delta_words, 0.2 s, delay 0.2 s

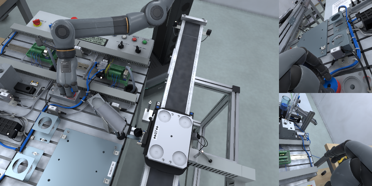R -336 379 816, 0 100 0, -87 0 -49, 96, tips 17 -13 122, 29 106 124, 6 107 125, -18 107 121. L -222 665 406, -1 100 -1, -12 1 99, 15, tips 17 -31 124, 25 -63 124, 6 -63 124, -13 -41 66. Camera 1514, 7 85 52, 100 -8 0

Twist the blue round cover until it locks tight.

R left 1 down 1 near 1 tipaway 0 L down 10 away 1 tipaway 1 cw 6 close 1t500500499i500500500m500501501
